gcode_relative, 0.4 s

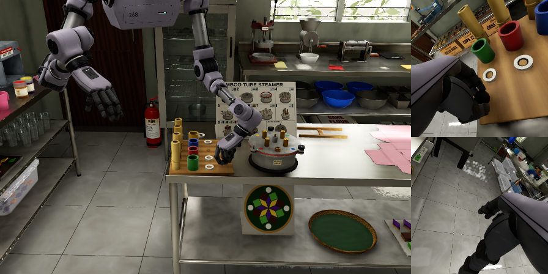R 481 -310 413, 0 0 -100, 82 57 0, 96, tips 15 -12 123, 26 105 124, 5 106 125, -16 106 122, -40 102 103. L 363 205 52, 0 1 -100, 17 99 1, 22, tips 15 -29 124, 22 -66 125, 5 -65 125, -11 -40 61, -27 -37 55. Base. Camera 1518 -524 806, -79 43 -43, 48 88 0

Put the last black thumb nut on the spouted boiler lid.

T2 G91 G1 X0.0 Y-0.3 Z1.4 A0.0 B0.0 C0.0 S6.9
T2 M100 (thumb) -0.5 4.5 2.2
T2 M100 (index) 0.0 -2.7 0.6
T2 M100 (middle) 0.0 -2.6 1.5
T2 M100 (ring) -0.1 -1.0 -2.5
T2 M100 (little) 0.0 -1.0 -2.2
